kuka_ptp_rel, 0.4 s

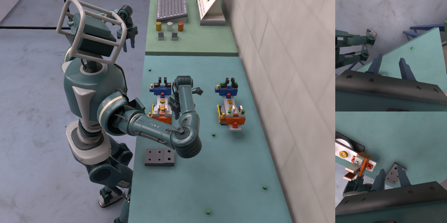R joints 138 68 -124 135 -70 86 50, 305 -254 192, 0 1 -100, 21 -98 -1, 34. L joints 101 79 -78 123 -75 108 -28, 337 334 230, 1 -1 -100, 96 27 0, 47. Torso joints 404. Base. Camera -212 -964 1110, 38 60 -70, 85 -52 2

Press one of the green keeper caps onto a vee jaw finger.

R: PTP_REL {A1 0.67, A2 25.65, A3 2.85, A4 -1.64, A5 -9.40, A6 17.59, A7 -32.86}
L: PTP_REL {A1 -0.08, A2 0.04, A3 -0.05, A4 0.04, A5 -0.08, A6 -0.10, A7 -0.02}
